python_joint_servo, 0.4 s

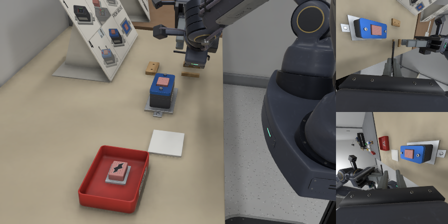R joints 31 29 20 107 34 61 -34, 427 -133 167, 0 87 -49, 0 -49 -87, 21. L joints 3 29 26 119 36 27 -14, 380 -53 170, 3 -76 -64, -4 -64 76, 4. Torso joints 537. Base. Camera 376 770 521, 6 -84 -54, -99 -12 6
right.servo_j([0.549, 0.505, 0.349, 1.864, 0.600, 1.062, -0.592])
right.gripper.move(0.021)
left.servo_j([0.046, 0.507, 0.448, 2.079, 0.629, 0.464, -0.249])
left.gripper.move(0.004)
torso.move(0.537)
base.move(0.000, 0.000, 0.000)

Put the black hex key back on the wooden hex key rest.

right.servo_j([0.569, 0.528, 0.409, 1.935, 0.717, 1.033, -0.665])
left.servo_j([0.055, 0.499, 0.459, 2.099, 0.661, 0.438, -0.239])
left.gripper.move(0.000)
